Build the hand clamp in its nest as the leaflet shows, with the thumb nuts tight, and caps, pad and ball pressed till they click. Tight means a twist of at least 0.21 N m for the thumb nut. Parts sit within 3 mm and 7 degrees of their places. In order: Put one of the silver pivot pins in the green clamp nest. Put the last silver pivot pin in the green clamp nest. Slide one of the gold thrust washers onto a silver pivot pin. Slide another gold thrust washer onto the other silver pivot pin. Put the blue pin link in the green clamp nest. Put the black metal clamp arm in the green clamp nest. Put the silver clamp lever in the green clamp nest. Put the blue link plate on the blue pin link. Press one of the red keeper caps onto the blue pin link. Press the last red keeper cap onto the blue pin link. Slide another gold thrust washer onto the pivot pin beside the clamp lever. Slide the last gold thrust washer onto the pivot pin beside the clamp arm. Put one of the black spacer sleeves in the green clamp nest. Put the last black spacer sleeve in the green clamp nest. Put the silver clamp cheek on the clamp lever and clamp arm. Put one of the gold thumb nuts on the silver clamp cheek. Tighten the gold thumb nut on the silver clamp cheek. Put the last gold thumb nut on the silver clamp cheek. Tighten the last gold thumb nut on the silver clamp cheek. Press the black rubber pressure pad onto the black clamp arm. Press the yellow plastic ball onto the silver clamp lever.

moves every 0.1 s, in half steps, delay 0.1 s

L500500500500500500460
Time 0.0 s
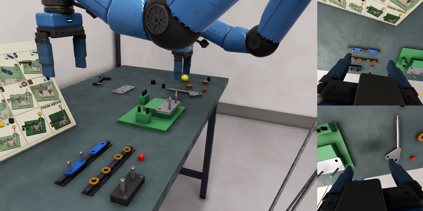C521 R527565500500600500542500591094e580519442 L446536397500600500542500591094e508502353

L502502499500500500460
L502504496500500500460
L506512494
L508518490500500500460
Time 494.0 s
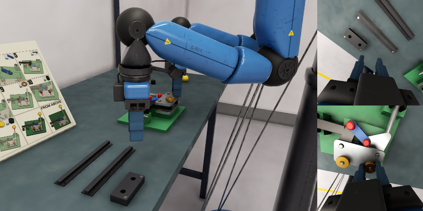C521 R519573467501600500494500600029e596528483 L490566374500600500483500599032e567526388

hold
hold
hold
R500500500500500500515
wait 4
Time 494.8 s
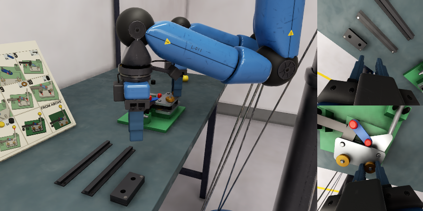C521 R519573467501600500488500599032e596528483 L490566374500600500483500599032e567526388

hold
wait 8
R500496500
R500492500
R502486499
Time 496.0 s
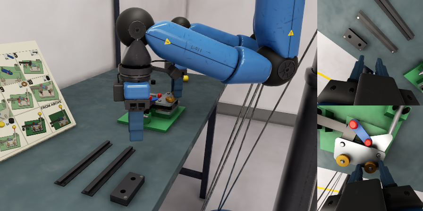C521 R519573467501600500488500599043e596528483 L490566374500600500483500599032e567526388

R502480499
R501470502
R499466510
R498476525
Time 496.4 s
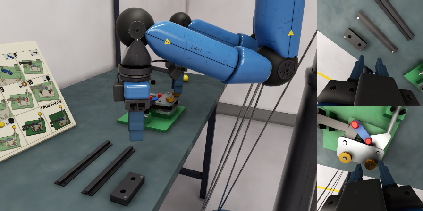C521 R520568467500600500488500599043e596527483 L490566374500600500483500599032e567526388

R496490541
R493498555
R489500564
R487498568501502502500
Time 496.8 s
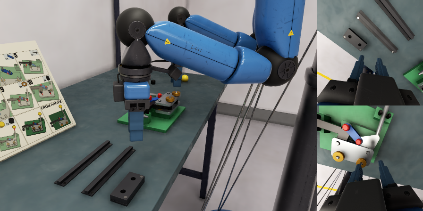C521 R518565475501600500488501599043e595527483 L490566374500600500483500599032e567526388

R487498571502504506500
R487502571503510512500
R485504569505514518500
R484502570504514521500
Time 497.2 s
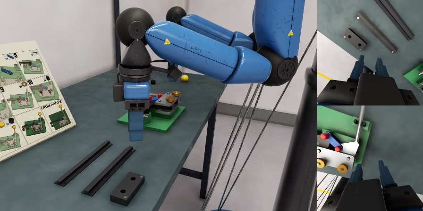C521 R515565491496600500492500600043e595527484 L490566374500600500483500599032e567526388

R485500572504514521500
R487500571506514520500
R487502571506514520500
R485504572504516521500
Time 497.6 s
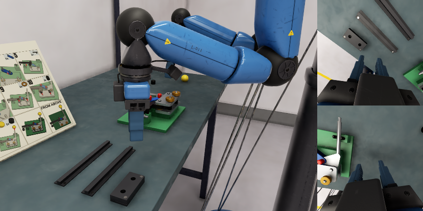C521 R512566506481598504503497600043e598528483 L490566374500600500483500599032e567526388

R485506572504516521500
R487510571506514520500
R487514571506514520500
R486520566504514521500
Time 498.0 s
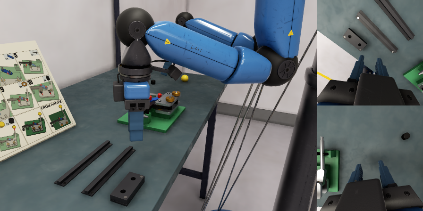C521 R509567522467594510515495599043e599527483 L490566374500600500483500599032e567526388

R484522563504514521500
R482524560504516521500
R480524561504516521500
R480524561503514519500
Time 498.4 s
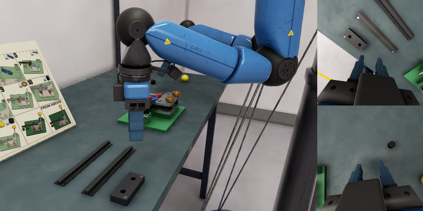C521 R505572537454587516526496596043e598528483 L490566374500600500483500599032e567526388

R483524561505514518500
R485522558505514518500
R485518550504512517500
R486516540502510513500
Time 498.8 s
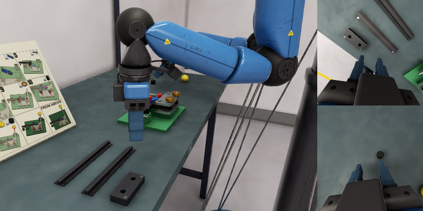C521 R501577550444580524537498593043e595527485 L490566374500600500483500599032e567526388

R488516532502508511500
R490512525503504508500
R494508520
R498506516
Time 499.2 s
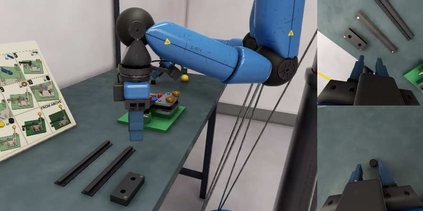C521 R498581558439574528542500591043e593527488 L490566374500600500483500599032e567526388

R498504508
hold
hold
hold
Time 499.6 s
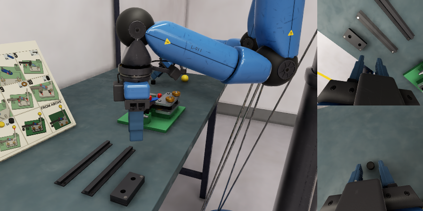C521 R498582560439574528542500591043e591527489 L490566374500600500483500599032e567526388

R500500500500500500494
R498504501
R497506502
R494508502
R492508503
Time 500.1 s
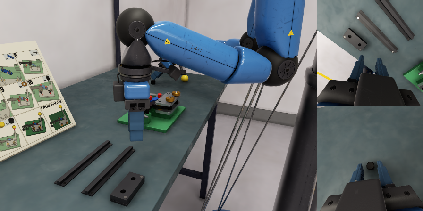C521 R497583561439574528542500591037e591527490 L490566374500600500483500599032e567526388

R494510502
R494508502
R495508503
R495508503500500500503
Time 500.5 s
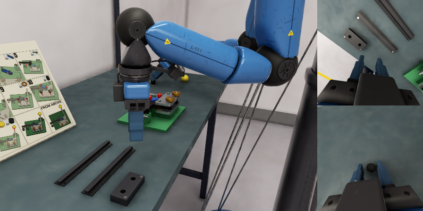C521 R496585561439574528542500591037e590527491 L490566374500600500483500599032e567526388

R495508503
R495508503
R495510503
R494510502500500500496
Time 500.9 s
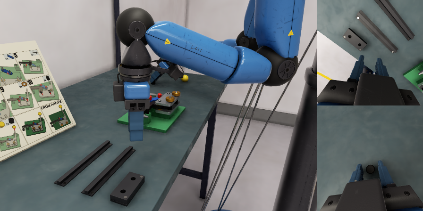C521 R495587562439574528542500591040e588527492 L490566374500600500483500599032e567526388

R496510501
R497508502
R498506501500500500506
hold
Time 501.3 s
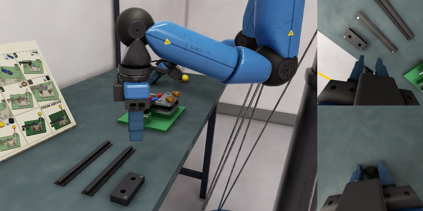C521 R494589562439574528542500591040e587526493 L490566374500600500483500599032e567526388

R500500500
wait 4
R500500500500500500464
hold
hold
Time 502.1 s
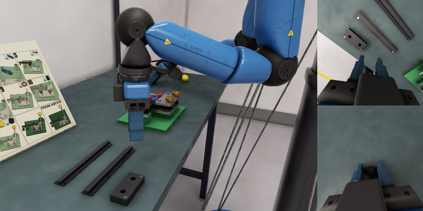C521 R493589562439574528542500591036e587526493 L490566374500600500483500599032e567526388

hold
hold
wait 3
R500496500
R499492498
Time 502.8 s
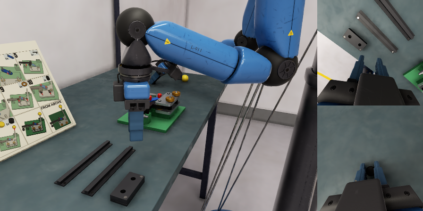C521 R493589562439574528542500591023e587526493 L490566374500600500483500599032e567526388

R501484497
R502476499
R500470500502498499500
R499466498503496498500
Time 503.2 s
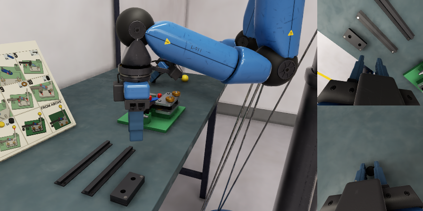C521 R494586562439574528542500591023e587526493 L490566374500600500483500599032e567526388

R501464497511488495500
R502464496521478491500
R501462494524474489500
R502462492524474489500
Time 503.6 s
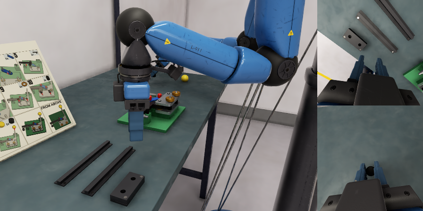C521 R494579562439574529536493593023e589527491 L490566374500600500483500599032e567526388

R501462487522474490500
R502464484522474490500
R503466486524476489500
R503468486522476490500
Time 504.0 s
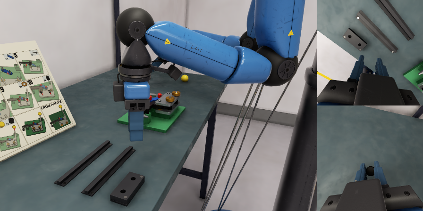C521 R494570559439574530512471595023e591527489 L490566374500600500483500599032e567526388

R501472487519478492500
R503476491514482493500
R503484493511488495500
R501492497508494497500
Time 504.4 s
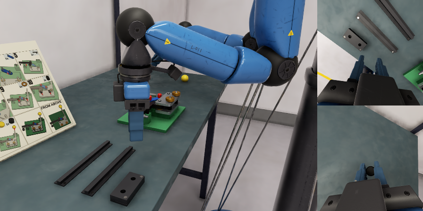C521 R495564556439573531495457590023e592527488 L490566374500600500483500599032e567526388

hold
R500498500
hold
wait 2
B496504500
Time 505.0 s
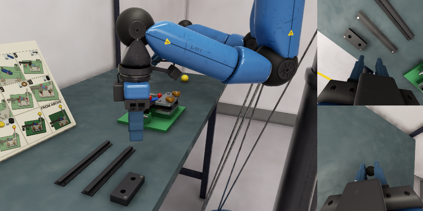C521 R495563556439573532492454588023e593527487 L490566374500600500483500599032e567526388

B489511500
B481519500
B475525501
B471529501
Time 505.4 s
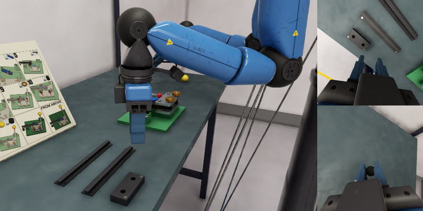C521 R497564551439573532492455589023e595527481 L492566370500600499483501599032e569526382

B470531500
B470530500
B473527500
B477523500
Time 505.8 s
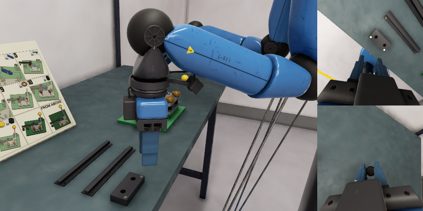C521 R503562531439573532492454588023e601527464 L499566350500600500483500598032e575526365

B483517500
B490510500
hold
hold
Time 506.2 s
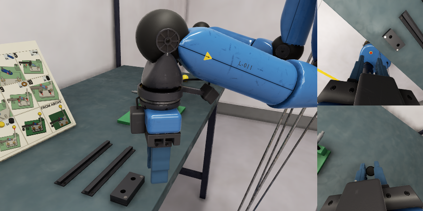C521 R507562521439572532492454588023e605527454 L503566340499600500483500598032e579526355

hold
hold
hold
hold
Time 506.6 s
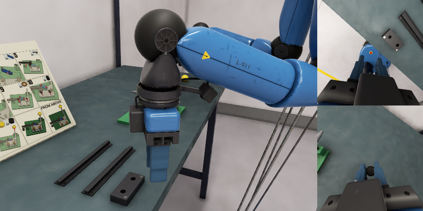C521 R507563523439573532492454589023e605527454 L502566341500600500483500598032e579526355

hold
hold
hold
hold
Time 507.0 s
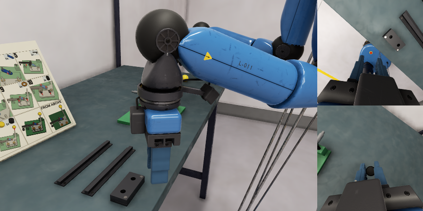C521 R507562522439573532492454588023e605527453 L503566340500600500483500598032e579526355

R500500500
R501498494502498499500
R500498493503496498500
R499500491504496499500
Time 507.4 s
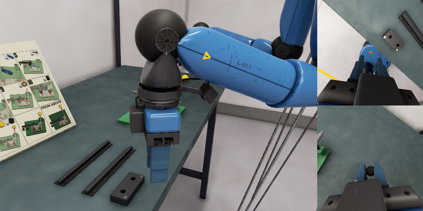C521 R507563522439573532491454588023e605527453 L502566341500600500483500598032e579526355

R498500489506494498500
R500500488507492496500
R499498484507492496500
R498498482509490496500
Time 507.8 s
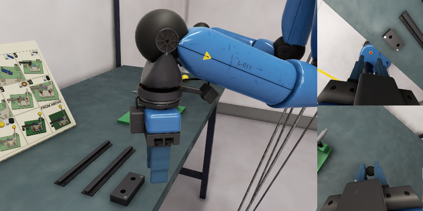C521 R507563520439572532487451586023e606527453 L503566340500600500483500598032e579526355

R499498479511488495500
R499500477511486495500
R497500473513484494500
R496498472516484495500
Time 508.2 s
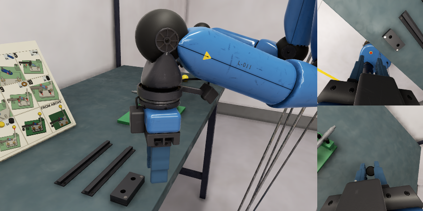C521 R507563515439572533477444580023e608527451 L503566340500600500483500598032e579526355

R496498472517482494500
R496498469516480492500
R496496464518478491500
R495498460521478491500
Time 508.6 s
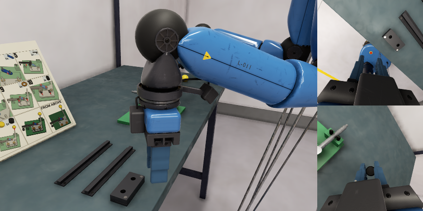C521 R506562508438571533463437568023e611528449 L503566340500600500483500598032e579526355

R495500460522476490500
R494498458522476490500
R493496457522476490500
R495498456522474490500
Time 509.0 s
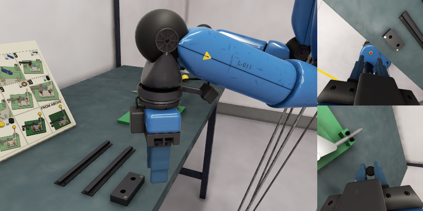C521 R504562499438570534448430549023e614527448 L503566340500600500483500598032e579526355

R497500454522474490500
R497500454521476491500
R497498454521476491500
R498498456522474490500
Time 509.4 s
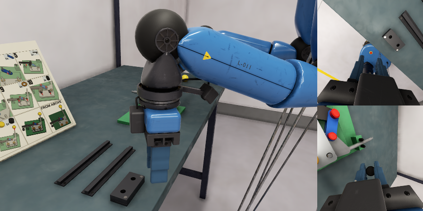C521 R504562489436569534435428525023e618527448 L503566340500600500483500598032e579526355

R496500457522474490500
R496500457522476490500
R494500458522476490500
R493498457522476490500
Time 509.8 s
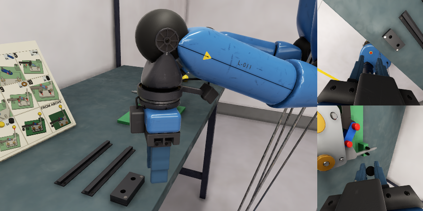C521 R503561480435568534428431500023e620527448 L503566340500600500483500598032e579526355

R493500457521476489500
R493500457521474489500
R493500457522474490500
R496500457522476490500
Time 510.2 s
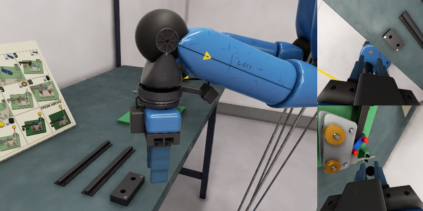C521 R501561470434568533425440474023e620527450 L503566340500600500483500598032e579526355

R496498457522476490500
R496498457521476491500
R496498457521474491500
R496498457522474490500
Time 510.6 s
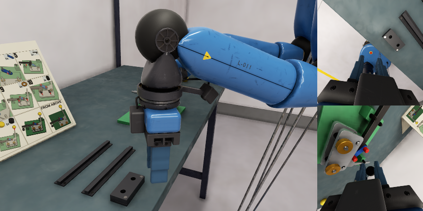C521 R501561461433567532428451451023e619527451 L503566340500600500483500598032e579526355

R496498457522476490500
R493498457521476489500
R493500457521476489500
R494502458522474490500
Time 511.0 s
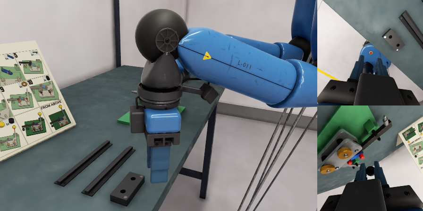C521 R500561451432567531436467430023e617527452 L503566340500600500483500598032e579526355

R494502458522474490500
R497502454522476490500
R500506457522476490500
R502512458520476490500
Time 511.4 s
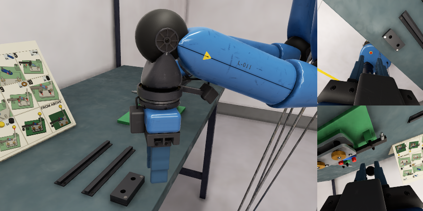C521 R498561441431566530449485415023e614527451 L503566340500600500483500598032e579526355

R504516462514482493500
R506520465511488495500
R507522467
R506522470
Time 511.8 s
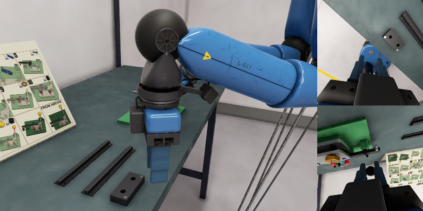C521 R499565433431567529461499408023e612527451 L503566340500600500483500598032e579526355

R504524476
R501528480
R500530486
R499530491
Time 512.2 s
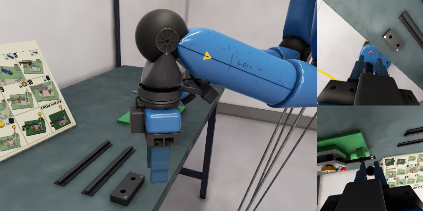C521 R500571427431567529461500408023e610528450 L503566340500600500483500598032e579526355

R499528496
R499524498
R498520501
R498518501
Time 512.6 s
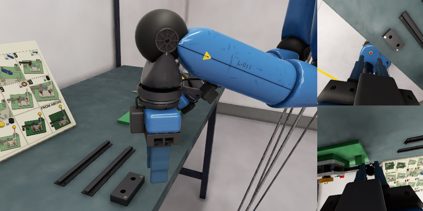C521 R500577426431567528461500408023e609528449 L503566340500600500483500598032e579526355

R498516501
R498514501
R498510501
R499508503
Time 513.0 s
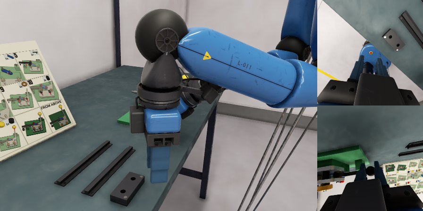C521 R500580426431567528462500408023e608527449 L503566340500600500483500598032e579526355

hold
R500502500
R500500500
hold
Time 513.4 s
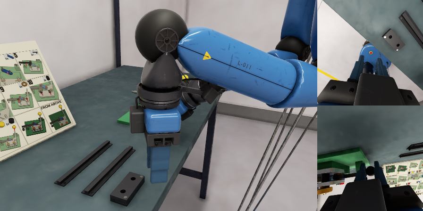C521 R499582426431567528461500408023e608527449 L503566340500600500483500598032e579526355

hold
hold
R498500501
R497502502
R496502501
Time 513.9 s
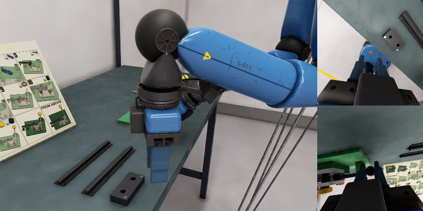C521 R499582427431567528462500408023e608527449 L503566340500600500483500598032e579526355

R496500501
hold
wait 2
R500500500
R498500501
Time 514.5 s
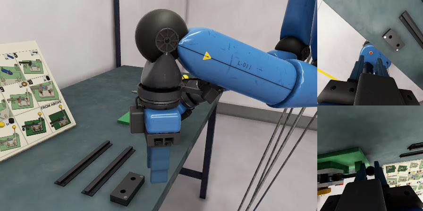C521 R498582427431567528462499408023e607527448 L503566340500600500483500598032e579526355

R497498502
R497498502
R497500502
R497500502
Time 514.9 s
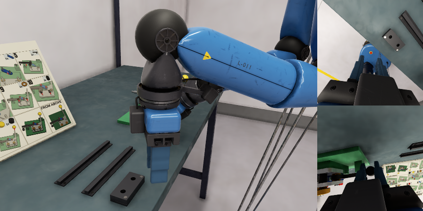C521 R498582427431567528462499408023e607527448 L503566340500600500483500598032e579526355

R497500502
R495500503
R495500503
R497500502
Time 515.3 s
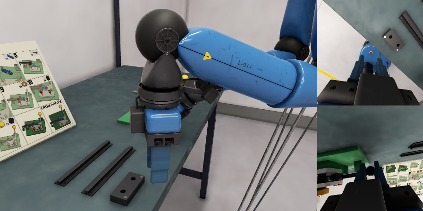C521 R497582427431567528462499408023e606527448 L503566340500600500483500598032e579526355

R497500502
R497500502
R495500503
R495500503
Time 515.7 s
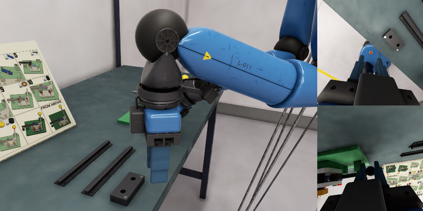C521 R496582428431567528462500408023e606527448 L503566340500600500483500598032e579526355

hold
R498500504
hold
R498500504
R497500502
hold
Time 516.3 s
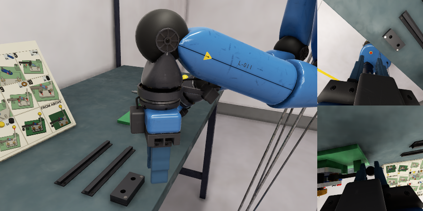C521 R495582428431567528462500408023e606527448 L503566340500600500483500598032e579526355

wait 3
R497500502
R494500502
R492500503
hold
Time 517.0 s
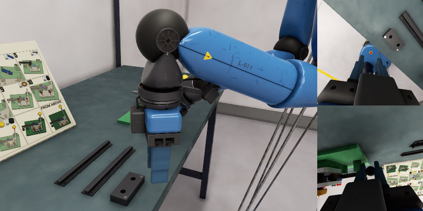C521 R495582428431567528461500408023e605527448 L503566340500600500483500598032e579526355

R492500503
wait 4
R494500502
R497500499
R499500498
R502500499
